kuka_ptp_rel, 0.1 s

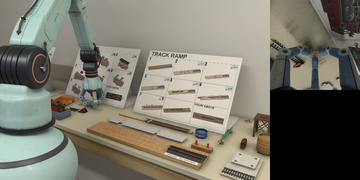R joints -24 40 108 -4 28 92, 433 196 8, 0 0 -100, 42 -91 0, 20, tips 0 -20 132, 15 9 133, -14 8 132. Torso joints 315. Base. Camera -399 -697 451, 76 58 -29, 60 -80 -2

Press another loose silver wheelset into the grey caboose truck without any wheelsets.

GRIP(2.8)
SET_index({index_x 0.6, index_y -0.3, index_z 1.3})
